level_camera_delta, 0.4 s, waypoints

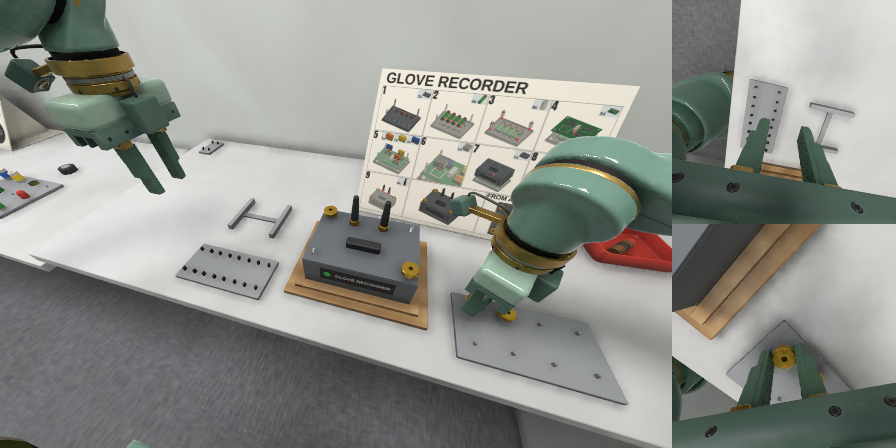R 216 329 164, 1 100 1, 72 -1 70, 25. L -261 191 293, 0 100 0, 27 0 96, 32. Base. Camera 1183, 0 70 71, 100 0 0

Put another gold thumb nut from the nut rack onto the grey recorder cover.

R478415504500477500495 L500500500 B500500500
